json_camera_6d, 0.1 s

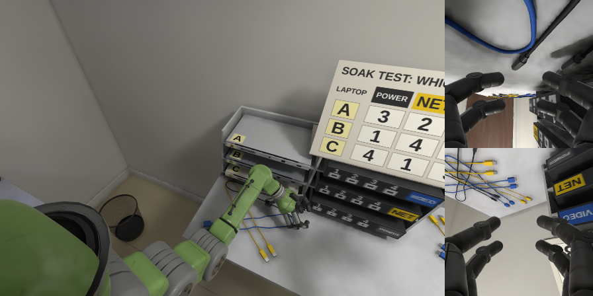R 584 196 406, 58 32 75, -53 -56 64, 45, tips 18 -30 146, 18 31 146, -18 31 146, -18 -31 147. L 313 269 733, 71 68 20, 40 -62 68, 43, tips 18 35 137, 18 -24 131, -18 -24 131, -18 31 132. Base. Head 25 41. Camera 1523, 0 -75 -66
{"right": {"position": [0.584, 0.196, 0.406], "rotation": [-0.624, 0.765, 0.157, -0.527, -0.561, 0.639], "gripper": 0.045, "thumb": [0.018, -0.030, 0.146], "index": [0.018, 0.031, 0.146], "middle": [-0.018, 0.031, 0.146], "ring": [-0.018, -0.031, 0.147]}, "left": {"position": [0.313, 0.269, 0.733], "rotation": [-0.583, 0.402, 0.706, 0.397, -0.617, 0.679], "gripper": 0.043, "thumb": [0.018, 0.035, 0.137], "index": [0.018, -0.024, 0.131], "middle": [-0.018, -0.024, 0.131], "ring": [-0.018, 0.031, 0.132]}, "base": [0.000, 0.000, 0.000], "head": [0.433, 0.722]}

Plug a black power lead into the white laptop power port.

{"right": {"position": [0.583, 0.195, 0.407], "rotation": [-0.625, 0.765, 0.155, -0.527, -0.560, 0.640], "gripper": 0.045, "thumb": [0.018, -0.030, 0.147], "index": [0.018, 0.030, 0.146], "middle": [-0.018, 0.031, 0.146], "ring": [-0.018, -0.030, 0.147]}, "left": {"position": [0.316, 0.279, 0.741], "rotation": [-0.566, 0.427, 0.705, 0.393, -0.613, 0.686], "gripper": 0.031, "thumb": [0.018, 0.027, 0.130], "index": [0.018, -0.020, 0.131], "middle": [-0.018, -0.019, 0.131], "ring": [-0.018, 0.023, 0.131]}, "base": [0.000, 0.000, 0.000], "head": [0.433, 0.722]}
